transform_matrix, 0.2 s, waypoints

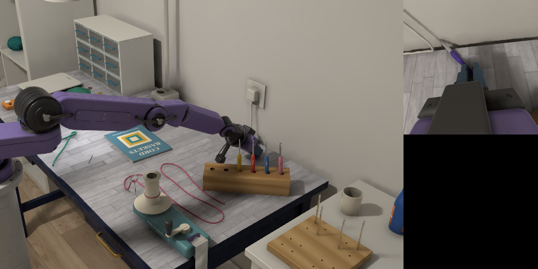R 806 -60 22, 73 7 -68, 9 -100 0, 16. Camera -197 -964 813, 57 67 -48, 77 -64 2
matrix: 0.674 0.090 0.733 0.806 0.061 -0.996 0.066 -0.060 0.736 0.000 -0.677 0.022; gripper: 0.016

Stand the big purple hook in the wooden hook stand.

matrix: 0.699 0.082 0.710 0.802 0.057 -0.997 0.059 -0.058 0.713 -0.001 -0.702 0.020; gripper: 0.014
